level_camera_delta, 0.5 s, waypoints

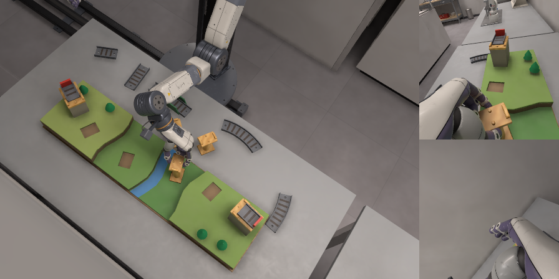R -281 860 849, 40 4 -92, -90 21 -39, 96, tips 15 -12 123, 21 106 124, 4 106 125, -13 107 122, -28 104 102. L -11 1138 431, -9 92 -39, -98 -1 21, 21, tips 15 -21 125, 15 -70 125, 6 -44 63, -10 -43 56, -22 -41 51. Base. Camera 2033, 7 91 41, 100 -8 0

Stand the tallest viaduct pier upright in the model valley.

R500500500 L500500500500500500513t501508500i500490500m500502507r500501505l500502505 B500500500
